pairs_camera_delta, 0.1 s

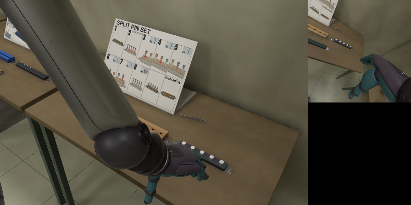R 34 169 580, 0 79 61, 78 -38 50, 96, tips 15 -12 123, 21 106 124, 4 106 125, -13 107 122, -28 104 102. Base. Camera 725, 0 -79 -61

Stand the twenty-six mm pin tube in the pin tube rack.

position x=+0 y=+0 z=+0 rotation rx=+0.1 ry=+0.1 rz=-0.1 index index_x=-1 index_y=+0 index_z=+0 middle middle_x=+0 middle_y=-8 middle_z=+0 ring ring_x=+0 ring_y=-4 ring_z=+1 | base forward=+0 left=+0 turn_left=+0.0
